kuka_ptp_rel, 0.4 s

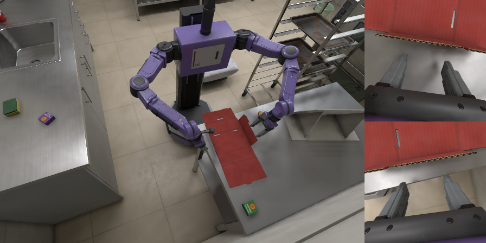R joints 92 46 79 85 92 76 -80, 576 -164 836, 3 43 -90, 100 -1 3, 65. L joints 98 43 71 81 100 74 -86, 586 167 836, 2 -43 -90, -100 4 -4, 64. Torso joints 658. Base. Camera 961 -440 1802, -49 18 -85, 29 96 3

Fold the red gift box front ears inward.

R: PTP_REL {A1 4.89, A2 -7.38, A3 -6.44, A4 0.66, A5 -6.38, A6 8.61, A7 -8.18}
R: GRIP(80.9)
L: PTP_REL {A1 4.43, A2 -7.33, A3 -5.83, A4 1.78, A5 -7.22, A6 7.36, A7 -6.67}
L: GRIP(81.4)
